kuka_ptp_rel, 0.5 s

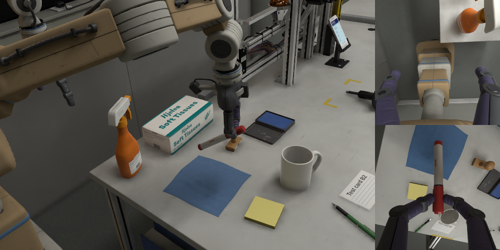R joints 113 44 -127 69 -68 19 91, 489 -450 199, 14 2 -99, 90 41 13, 10, tips 0 -12 145, 0 15 145. L joints 120 -16 -94 90 -77 28 -72, 282 -36 273, 0 0 -100, 0 -100 0, 126, tips 0 75 146, 0 -74 147. Torso joints 550. Camera -85 -869 693, 59 59 -55, 66 -75 -9

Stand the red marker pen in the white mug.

R: PTP_REL {A1 -1.03, A2 -3.26, A3 0.17, A4 -5.35, A5 2.83, A6 -13.91, A7 -11.47}
R: GRIP(0.0)
L: PTP_REL {A1 -0.11, A2 -0.07, A3 -0.08, A4 -0.01, A5 0.06, A6 -0.10, A7 0.03}
SET_torso({t1 0.9})
